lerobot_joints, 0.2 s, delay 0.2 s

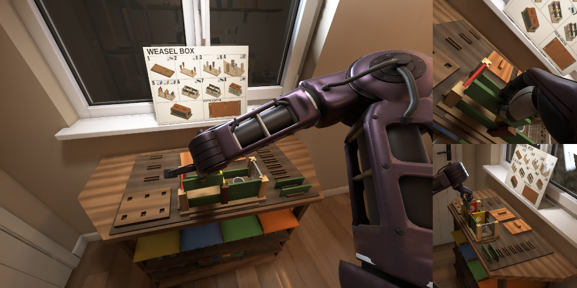R joints 127 29 -118 130 72 -71 106, 435 -44 166, 0 0 -100, 100 -4 0, 3, tips 13 31 104, 20 46 106, 6 47 105, -8 34 50, -18 34 45. Torso joints 574. Base. Head -12 36. Camera 136 -20 510, 79 -17 -59, -21 -98 0
{"j1.pos": 127.3, "j2.pos": 29.4, "j3.pos": -117.6, "j4.pos": 130.1, "j5.pos": 72.1, "j6.pos": -70.6, "j7.pos": 105.6, "grip.pos": 4, "thumb_x.pos": 12.9, "thumb_y.pos": 30.6, "thumb_z.pos": 104.1, "index_x.pos": 19.9, "index_y.pos": 46.3, "index_z.pos": 105.8, "middle_x.pos": 5.7, "middle_y.pos": 46.9, "middle_z.pos": 104.9, "ring_x.pos": -8.2, "ring_y.pos": 34.5, "ring_z.pos": 49.6, "little_x.pos": -18.1, "little_y.pos": 33.9, "little_z.pos": 44.9, "t1.pos": 573.7, "forward.pos": 0.0, "left.pos": 0.0, "turn_left.pos": 0.0, "pan.pos": -12.2, "tilt.pos": 36.1}

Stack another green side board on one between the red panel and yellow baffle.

{"j1.pos": 126.5, "j2.pos": 30.0, "j3.pos": -118.1, "j4.pos": 132.1, "j5.pos": 67.2, "j6.pos": -71.2, "j7.pos": 109.9, "grip.pos": 0, "thumb_x.pos": 14.1, "thumb_y.pos": 36.9, "thumb_z.pos": 102.1, "index_x.pos": 19.1, "index_y.pos": 42.8, "index_z.pos": 104.2, "middle_x.pos": 5.4, "middle_y.pos": 43.5, "middle_z.pos": 103.3, "ring_x.pos": -8.3, "ring_y.pos": 34.6, "ring_z.pos": 49.5, "little_x.pos": -17.9, "little_y.pos": 34.0, "little_z.pos": 44.8, "t1.pos": 573.7, "forward.pos": 0.0, "left.pos": 0.0, "turn_left.pos": 0.0, "pan.pos": -12.3, "tilt.pos": 36.1}
